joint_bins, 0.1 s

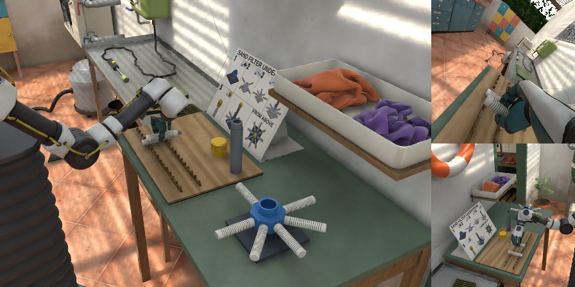R joints 33 -1 80 42 -96 -64, 542 -89 82, 4 13 -99, 25 96 14, 18, tips 16 29 124, 21 62 126, 4 62 125, -13 61 122, -27 59 110. Torso joints 430. Base. Camera -153 -1169 832, 56 64 -53, 75 -67 -1

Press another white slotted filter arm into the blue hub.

128 128 128 128 128 128 8 128 128 128 128 128 128 128 128 128 128 128 128 128 128 128 128 128 128 128
